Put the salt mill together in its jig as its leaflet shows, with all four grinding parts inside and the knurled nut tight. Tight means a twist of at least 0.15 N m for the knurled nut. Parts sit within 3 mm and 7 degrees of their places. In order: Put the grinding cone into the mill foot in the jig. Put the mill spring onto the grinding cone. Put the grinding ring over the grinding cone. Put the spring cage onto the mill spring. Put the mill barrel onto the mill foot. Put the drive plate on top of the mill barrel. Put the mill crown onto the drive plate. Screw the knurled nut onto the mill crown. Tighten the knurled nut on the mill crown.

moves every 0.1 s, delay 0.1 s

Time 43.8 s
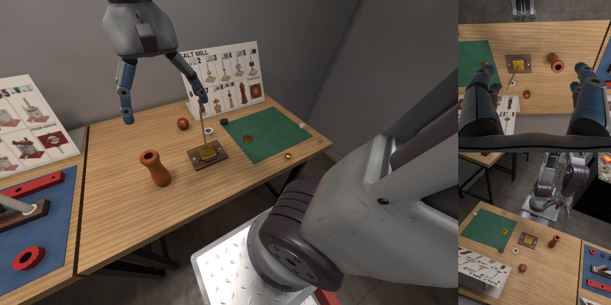C549 R468542321500600500413500451126t518426647i518574647m482574647r482426647e542466264

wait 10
R504500502t500502501i500497501m500497501r500503501
R508501505500501500500t500509503i500486504m500486504r500514504
R513501508500503500500t500503500i500498500m500498500r500502500
R516501511500503500500t500503498i500499498m500499498r500501498
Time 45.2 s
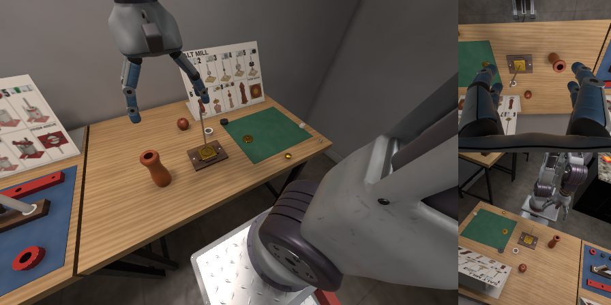C549 R470543322500600500412500452119t518432649i518566649m482566649r482434649e543466263

R522501514500504500500t500500498i500502497m500502497r500498497
R525501516500504500500t500503499i500497499m500497499r500503499
R527501518500505500500t500506500i500494500m500494500r500506500
R527502518500505499500t500506500i500494500m500494500r500506500
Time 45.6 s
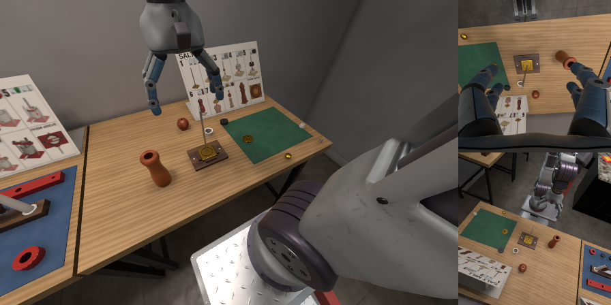C549 R481543329499600499409499458113t518435647i518565647m482565647r482435647e544466260

R528502518501505499500t500507500i500492500m500492500r500508500
R528502518501504499500t500508500i500491500m500491500r500509500
R528502518500504500500t500508500i500490500m500490500r500510500
R527503518500505500500t500507500i500489500m500489500r500511500
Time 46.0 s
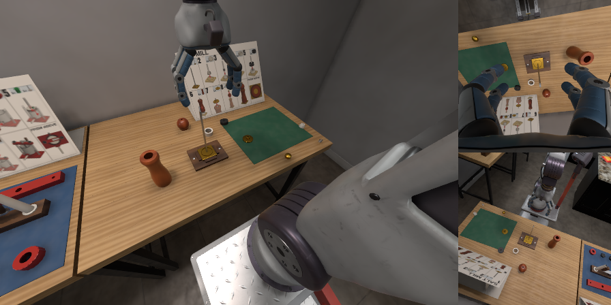C549 R490544336500600500407500463095t518444647i518555647m482555647r482445647e543466258

R527502518501505499500t500506500i500489500m500489500r500511500
R527502518501504499500t500506500i500490500m500490500r500510500
R527502518500504499500t500507500i500490500m500490500r500510500
R527502517500505500500t500508500i500495500m500495500r500505500
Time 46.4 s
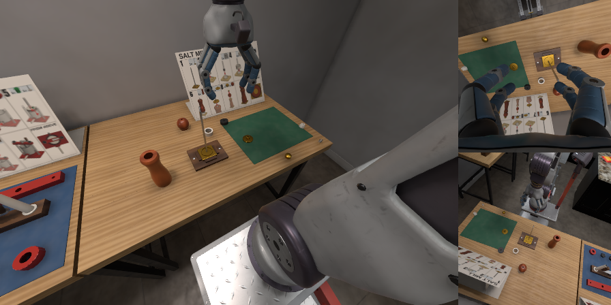C549 R501545343500600500405500469074t518452647i518543647m482543647r482457647e540466258

R524502515500504500500t500508500i500495500m500495500r500505500
R520502512501503499500t500508500i500495500m500495500r500505500
R515501510500503499500t500509500i500495500m500495500r500505500
R511500507t500505500i500495500m500495500r500505500
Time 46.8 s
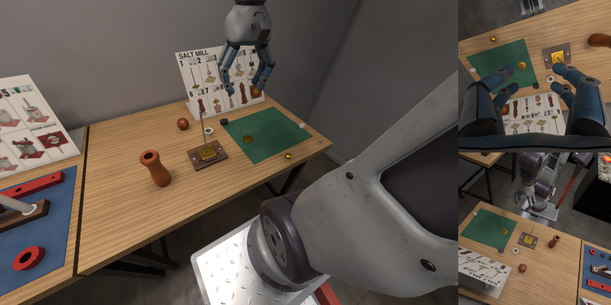C549 R510545349500600500403500474057t518463647i518536647m482536647r482464647e538466260

R506500504500501500500t500505500i500496500m500496500r500504500
Rt500509498i500486497m500486497r500514497
Rt500501500i500499500m500499500r500501500
Rt500499500r500498500
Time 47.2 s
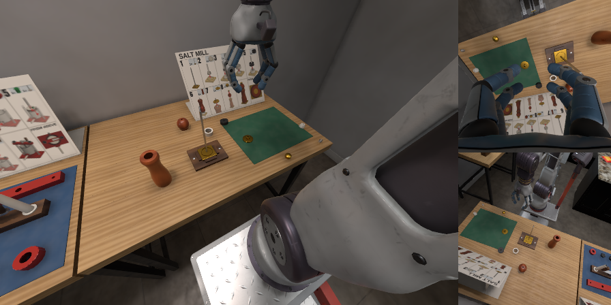C549 R513545350500600500403500475038t518472646i518526645m482526645r482474645e537466261

Rt500497501i500505501m500505501r500495501
R501501501500501500500
R504503503499502501500
R509506505497504501500t500501500i500499500m500499500r500501500
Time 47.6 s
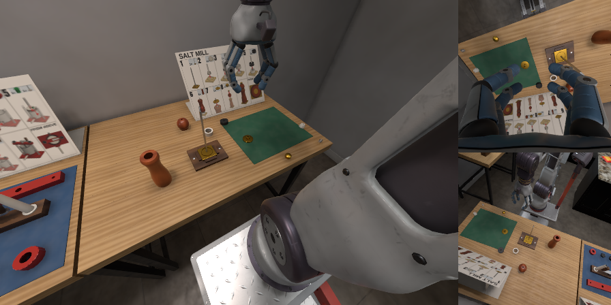C549 R513546350500600500403500476046t518469647i518531647m482531647r482469646e537466261

R513509507495506502500
R517511510494508502500t500502500i500498500m500498500r500502500
R520513513493509503500t500507498i500491498m500491498r500509498
R522514514492510503500t500501500i500499500m500499500r500501500
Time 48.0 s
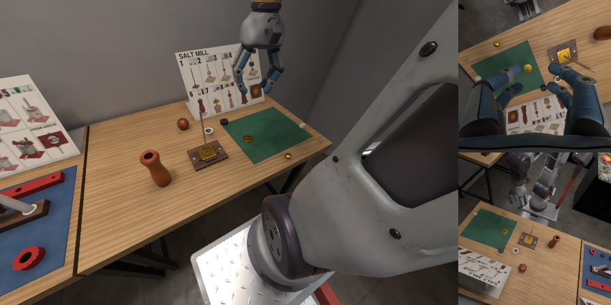C549 R519550354496600492401495487039t518472646i518528646m482528646r482473646e535465268

R523515513492510504500
R523515513492511504500t500499501i500502501m500502501r500498501
R524515515492511503500
R524515515491511503500i500498500m500498500r500502500
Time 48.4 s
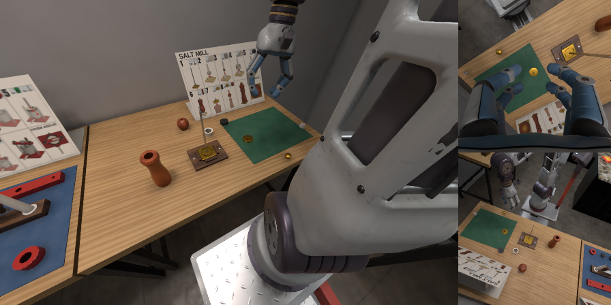C549 R527555359489598483401489501040t518472647i518528647m482528647r482472646e535466278

R524515514492510503500t500506498i500491498m500491498r500509498
R523516514492510504500t500501500i500498500m500498500r500501500
R523515514492510504500i500501501m500501501
R523515515491511503500t500499501i500502501m500502501r500498501
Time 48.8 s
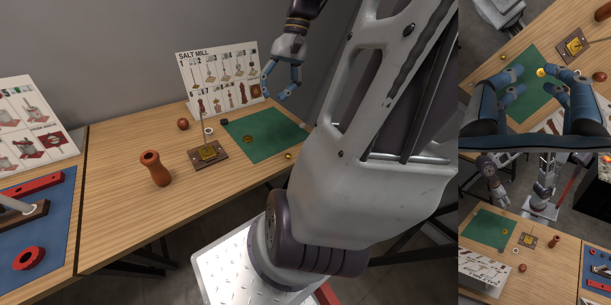C549 R538562365480594472403485519034t518474646i518524646m482524646r482475646e538469296

R523515514492511503500i500501500m500501500
R523516514492511503500t500501500i500498500m500498500r500502500
R524515514492510504500t500501500i500499500m500499500r500501500
R524515515492510504500t500502500i500498500m500498500r500502500
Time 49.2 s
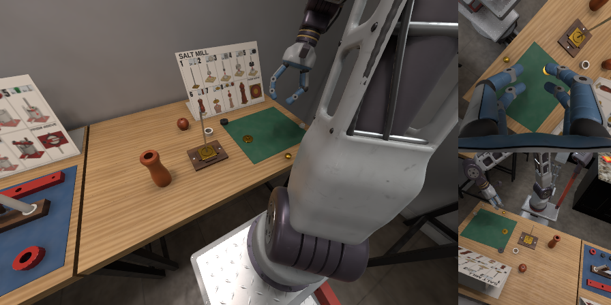C549 R547568371471589465408483535033t518475647i518524647m482524647r482476646e545474309

R524515514492511503500t500507499i500491498m500491498r500509498
R523516513492511503500t500501500i500499500m500499500r500501500
R524517514492511504500
R524517514491510504500t500499500i500503501m500503501r500497501
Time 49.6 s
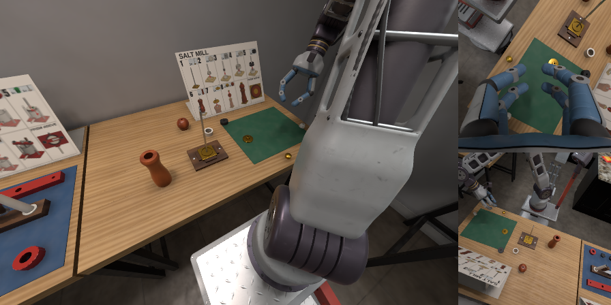C549 R556574377460583460415484550027t518478646i518521646m482521646r482479646e553481321

R524516514491510503500
R523516514492511503500i500498500m500498500r500502500
R523516514492511504500t500506498i500490497m500490497r500509497
R523516514492511504500t500502500i500499500m500499500r500502500
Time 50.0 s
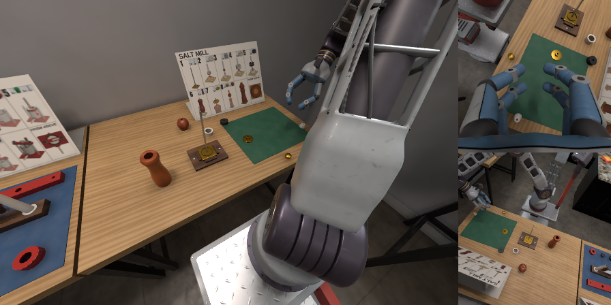C549 R564579381452577457423486563027t518478646i518521646m482521646r482479646e560488329

R523516514492510504500t500505499i500492498m500492498r500508498
R524516513492510503500t500498501i500503501m500503501r500498501
R524516513492511503500t500501500i500498500m500498500r500502500
R524515513492511504500t500499501i500503501m500503501r500497501
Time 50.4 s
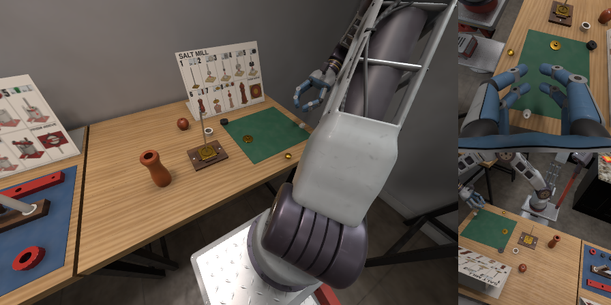C549 R573586387442569457434491574019t518481646i518516645m482516645r482484645e570499338

R524515513492511504500i500502501m500502501r500498501
R521515513492510504500i500501501m500501501r500499501
R518512510493509503500t500503499i500494499m500494499r500505499
R514510508495507502500t500501500i500501500m500501500r500500501
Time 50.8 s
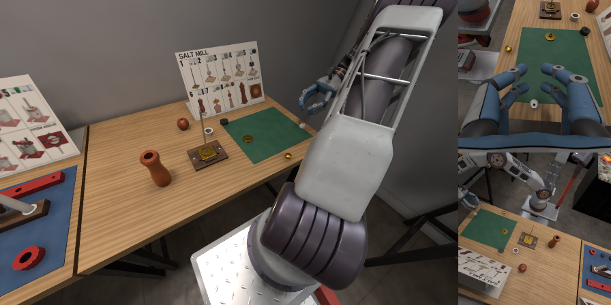C549 R583592393431560459447497585019t518482646i518517646m482517646r482483646e581514346

R511507506496505501500i500502500m500502500
R507505504498503501500r500497501
hold
hold
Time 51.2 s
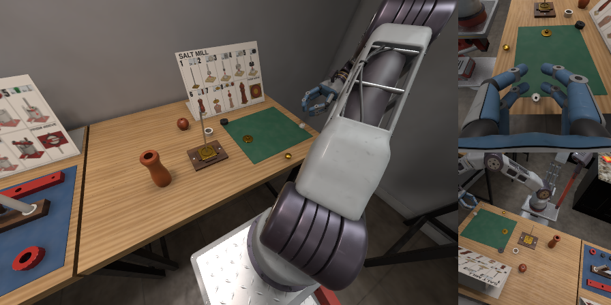C549 R586594395429558460451500587020t518482646i518518646m482518646r482482647e584519347

hold
R500501500500502500500
R500503500500504500500t500499500i500501500m500501500r500499499
R501505500500507500500
R501506501500509500500t500498500i500502500m500502500r500498500
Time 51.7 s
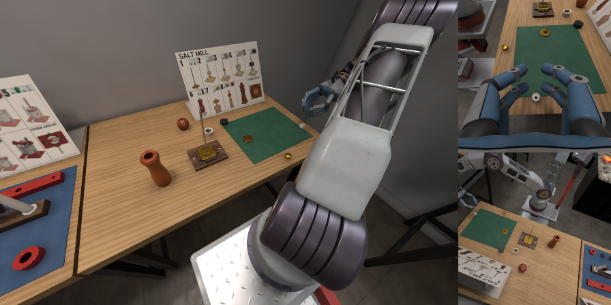C549 R586595395427558463454500589021t518482646i518519646m482519646r482481646e585518346

R501507500500511500500t500498500
R501508500500513500500t500498500i500502500m500502500r500498500
R501509500500514500500t500498500i500502500m500502500r500498500
R501510501500514500500t500498500r500498500
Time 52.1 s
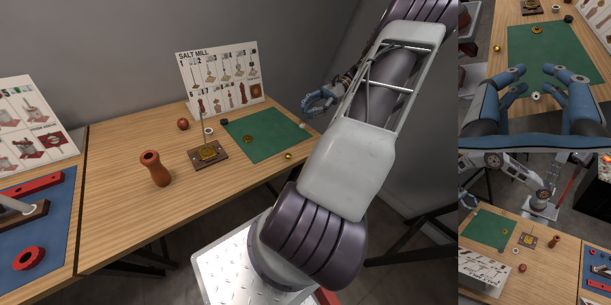C549 R586597395423557473467500594025t518480646i518521646m482521646r482480647e587516344

R501510501500514500500t500497500i500502500m500502500r500497500
R501509501500514500500t500498500i500502500m500502500
R501509500500514500500t500498500i500503500m500503500r500497500
R501509500500514500500
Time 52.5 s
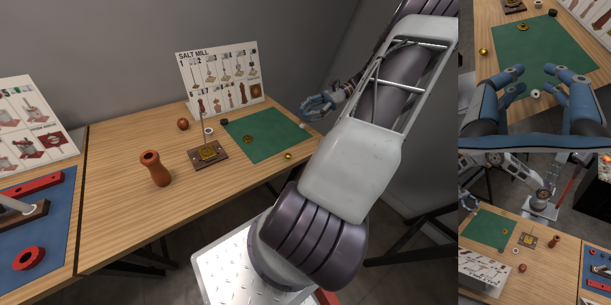C549 R586601396419557488486500599030t518477646i518523647m482523647r482477646e589514340

R501509500500513500500t500498500i500502500m500502500r500498500
R501507501500511500500t500498500i500502500m500502500r500498500
R501505501500508499500
R500504500500505499500
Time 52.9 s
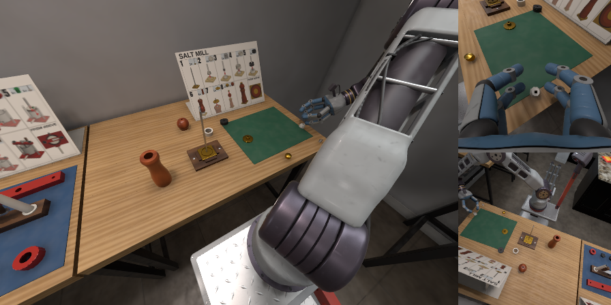C549 R587604397418557503504500600035t518475646i518525647m482525647r482474647e590511337

hold
hold
hold
hold
R501500501500500501500
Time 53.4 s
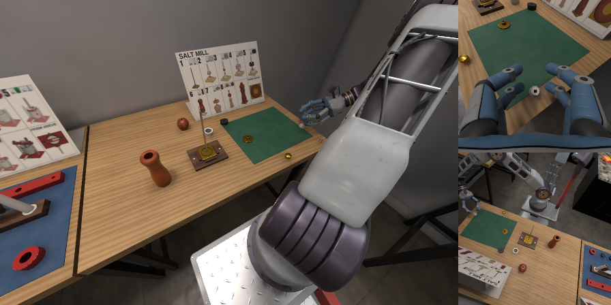C549 R587605397418558506508500600036t518474646i518526647m482526647r482474647e590510336

R502501501499500503500
R503501501499500504500
R503502502498499505500
R503501502497499506500
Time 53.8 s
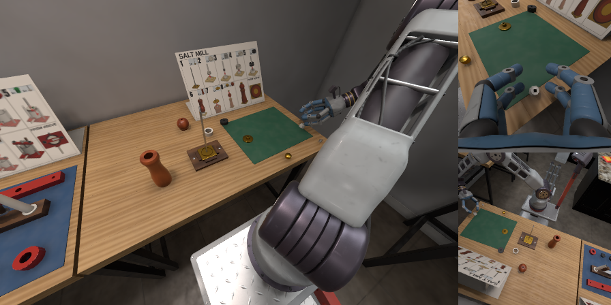C549 R587606397416554506508502600036t518474646i518526647m482526647r482474647e592513337

R503504502497499507500
R503504502497499508500
R503506502497498508500
R502505502497498508500
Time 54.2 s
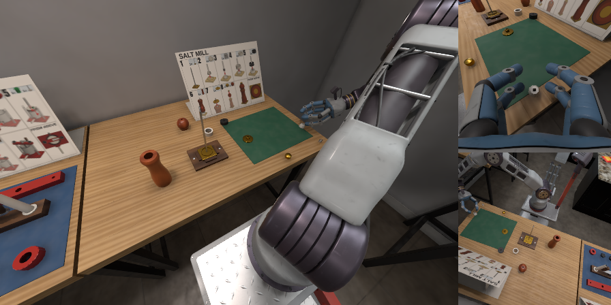C549 R588606398412547502506506600036t518474646i518526647m482526647r482474647e595519340

R502505501497499508500i500499500m500499500
R501506501497499507500r500501500
R500506500
R498506500499500502500
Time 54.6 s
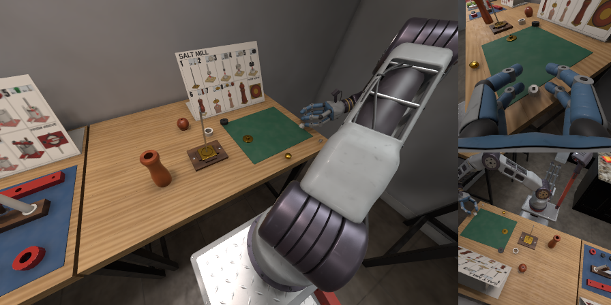C549 R589608398407538499503511599036t518474646i518526647m482526647r482474647e598527342

R498506499
R498507499
R499505499t500501500
R499505500
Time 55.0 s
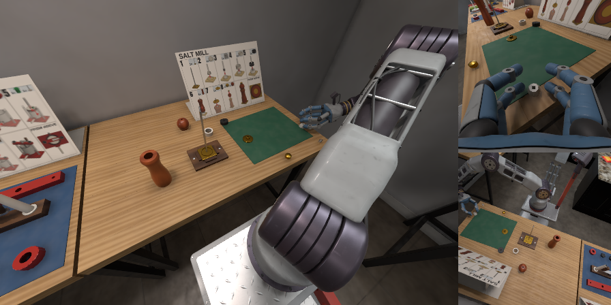C549 R588611398407536498503512599035t518474646i518526647m482525647r482474647e599529343

R498504499
R498504499
hold
hold
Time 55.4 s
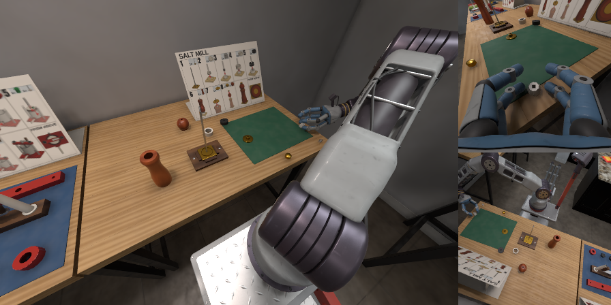C549 R588613398407536498503512599035t518475646i518525647m482525647r482474647e599530344

hold
Ri500499500m500499500r500501500
R500500499t500504499i500494498m500494498r500506498
Rt500501500i500499500m500499500r500501500
Rt500503500i500497500m500497500r500503500
Rt500502500i500497500m500497500r500503500
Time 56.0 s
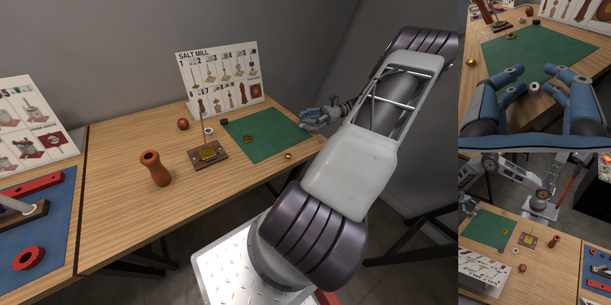C549 R588613397407536498503512599028t518478646i518522646m482522646r482478646e599530343

Rt500500501i500500501m500500501r500500501
Rt500501500i500499500m500499500r500501500
Rt500505499i500494499m500494499r500506499
Rt500503500i500497500m500497500r500503500
Rt500501500i500498500m500498500r500502500
Rt500503499i500495498m500493498r500507498
hold
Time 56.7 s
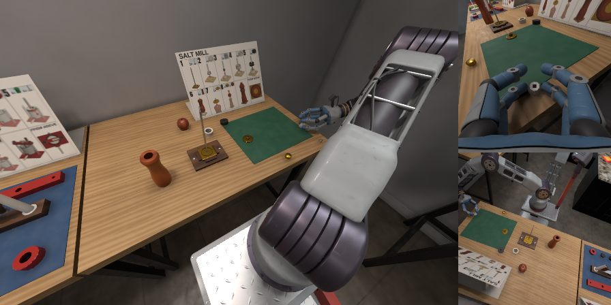C549 R588613397407536498503512599021t518481646i518518646m482520647r482480647e599530343

Rt500504498i500493497m500490496r500510496
Rt500503498
Rt500502499
hold
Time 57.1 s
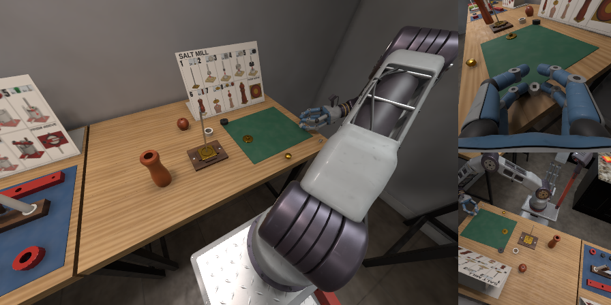C549 R588613397407536498503512599008t518486644i518510643m482519646r482481646e599530343

Ri500499500
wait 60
R500495500
R500490500
R500483500
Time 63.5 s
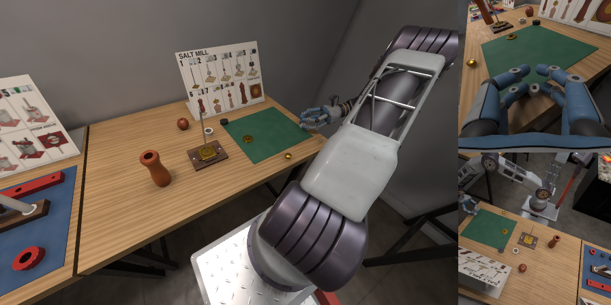C549 R588612397407536498503512599007t518486644i518510643m482516645r482483645e598529343

R500479500t500502500i500498500m500492498r500508498
R498474500501498499500t500503500
R496471499501496499500t500503500i500497500
R492470497501496499500t500496503i500506504m500507504r500494504
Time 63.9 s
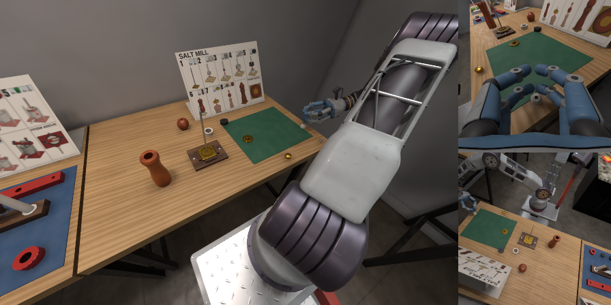C549 R587601397407537496500511599003t518489644i518508643m482508642r482492642e596522341

R488471495501496499500t500496502i500505503m500506503r500494503
R483471493502495498500t500501500i500499500m500499500r500501500
R479472492501495498500t500500501i500503501m500502501r500497501
R476471491501496498500
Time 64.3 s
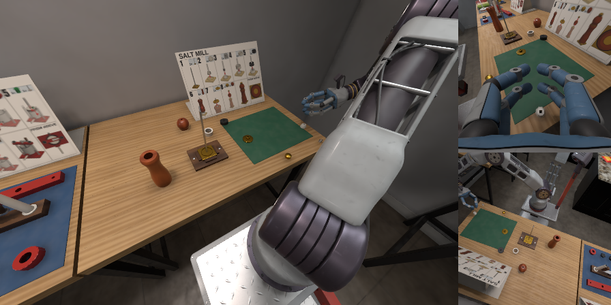C549 R582591395408539492495509599007t518487645i518511645m482511645r482489645e591515339

R474472490501496499500
R472473488502495499500m500502501r500499501
R471475488501495499500
R470476487501495498500
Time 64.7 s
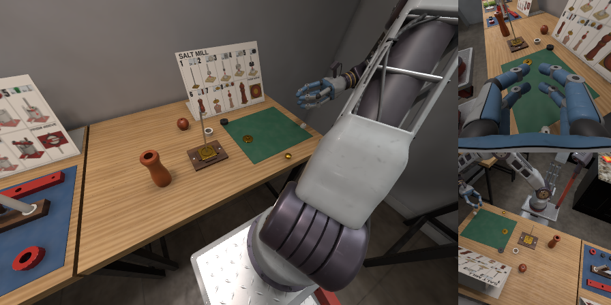C549 R570579390410542487489507599013t518486647i518514647m482514646r482485647e580500334

R468477487501495498500
R468478486501496499500
R468480488501496499500
R470483488501496499500
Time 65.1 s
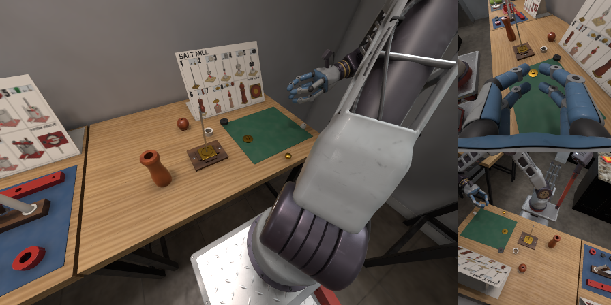C549 R557570384412544482483506598013t518486647i518514647m482514647r482486647e571490328

R470485489502495498500
R471486489501495499500
R471487489501495499500
R472489489501496499500
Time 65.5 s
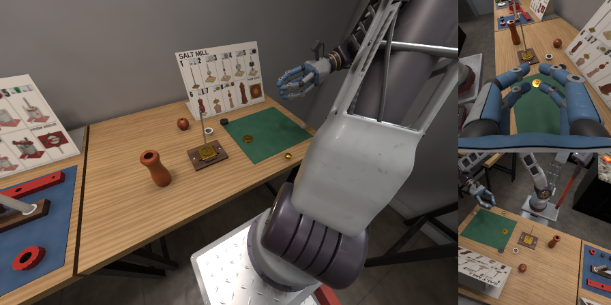C549 R547565380414546478478505597013t518486647i518514647m482514647r482486647e564485324

R471489489502496498500
R471490489501496498500
R471489489501495498500
R470490488501495499500
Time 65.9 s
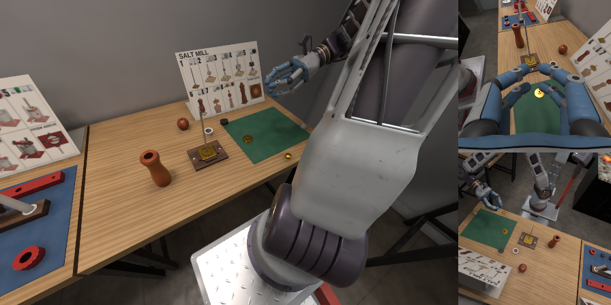C549 R535561375416548474472504596013t518486647i518514647m482514647r482486647e557480319

R469490488502496499500
R469490488502496499500
R469490488501496498500
R468491488501496498500
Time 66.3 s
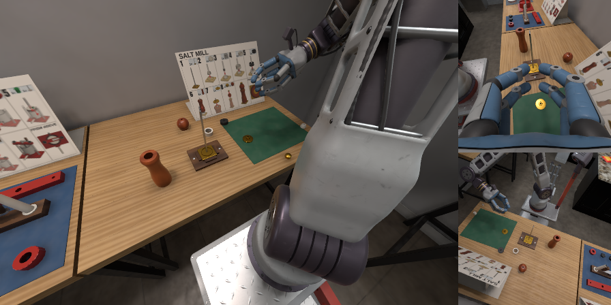C549 R521556369420551469466502594013t518486647i518514647m482514647r482486647e548475311

R467492488501496499500
R467493488501495499500
R467494487501495499500
R466494487502496498500
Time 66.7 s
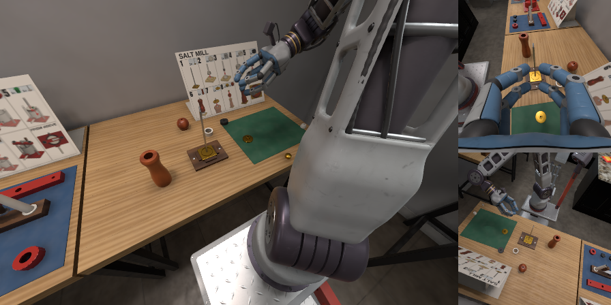C549 R509554365423553466460502592013t518486647i518514647m482514647r482486647e543473307

R465496487502496498500
R465496487501496499500
R466496487501496499500
R469497488501496499500
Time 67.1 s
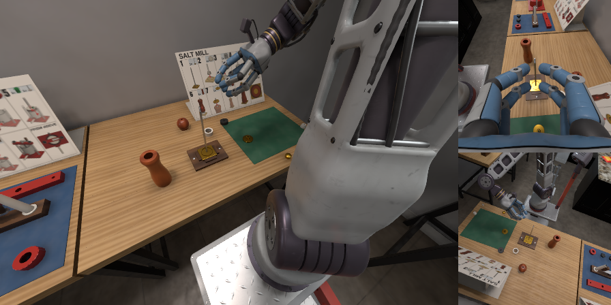C549 R494552358426556462455501589013t518486647i518514647m482514647r482486647e536470300

R473498490501497499500
R480499493501498500500
R486499494501499500500
R493500497
